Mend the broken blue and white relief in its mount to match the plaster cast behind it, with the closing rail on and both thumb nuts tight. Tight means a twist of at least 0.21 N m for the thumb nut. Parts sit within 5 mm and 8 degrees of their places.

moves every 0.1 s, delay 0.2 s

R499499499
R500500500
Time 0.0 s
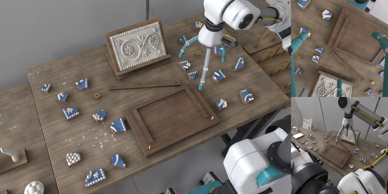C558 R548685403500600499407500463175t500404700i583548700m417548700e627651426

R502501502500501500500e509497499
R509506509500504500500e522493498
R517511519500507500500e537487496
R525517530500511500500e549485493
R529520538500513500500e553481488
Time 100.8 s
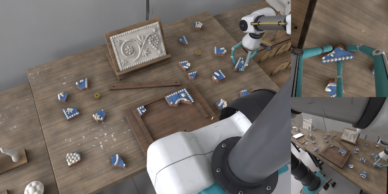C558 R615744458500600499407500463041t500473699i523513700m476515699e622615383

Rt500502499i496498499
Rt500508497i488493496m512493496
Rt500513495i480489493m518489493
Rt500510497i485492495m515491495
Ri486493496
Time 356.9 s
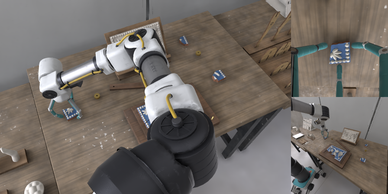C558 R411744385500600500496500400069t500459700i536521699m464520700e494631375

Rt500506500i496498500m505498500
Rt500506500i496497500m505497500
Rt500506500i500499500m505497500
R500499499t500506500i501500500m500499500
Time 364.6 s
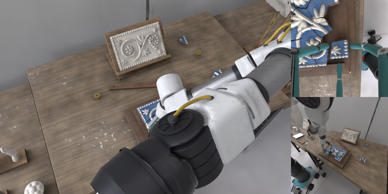C558 R515729358501600500486500401062t500463699i533519699m468519699e585598349

R521498491501482500500t500508499i491495499m509495499
R519499492501483500500t500499500i500500501m500500501
R513505494500488500500t500506500i493496499m507496499
R507511497t500498501i504502501m496502501
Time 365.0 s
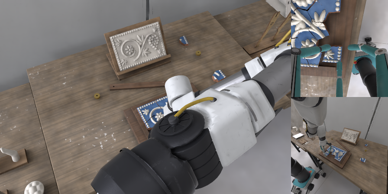C558 R522729355501600500506500400046t500469699i525515699m475514699e589594344

R502515499
R500515499m495503501
R500513499
R499510499
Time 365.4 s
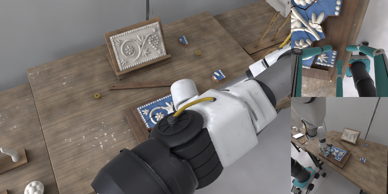C558 R525732354500600500517500401044t500471699i524514699m476514699e589594344

R497507500
R494503500
R492501500
R490500501
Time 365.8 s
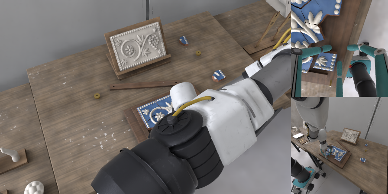C558 R525736354501600500517500401047t500470699i526515699m474515700e587596346

R489500501
R488499501
R488499500
R489498500
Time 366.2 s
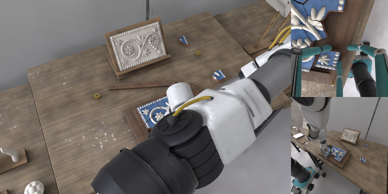C558 R522737355500600500517500401047t500470699i526515699m474516700e586598348

R490499500
R492499500
hold
hold
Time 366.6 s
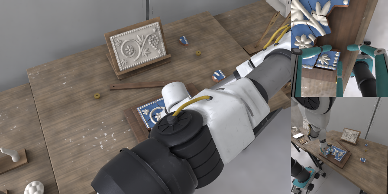C558 R519736355500600500516500401047t500470699i526515699m474516700e584600350

R499499499
Rm500499500
hold
Rt500499501
hold
R499500499
Rm499499500
Rt500501499
R499499499
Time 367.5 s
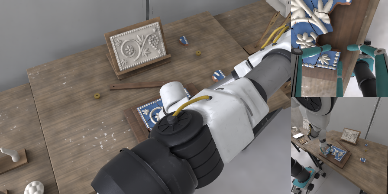C558 R517737356500600500517500401048t500469700i526515699m474516700e583601350

hold
Rm499498500
hold
hold
hold
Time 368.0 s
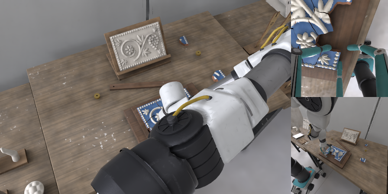C558 R517737356500600500517500401048t500469699i526515699m473515700e583601351

R498499499500499500500
R497498499
R496498499500498500500
R496498499m500499499
R496499499
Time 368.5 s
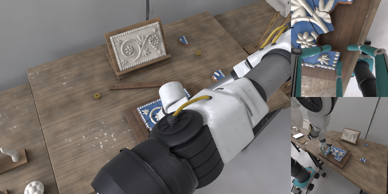C558 R517737356500600500518500402048t500469699i526515699m473515700e583601351

hold
Rm501500500
hold
hold
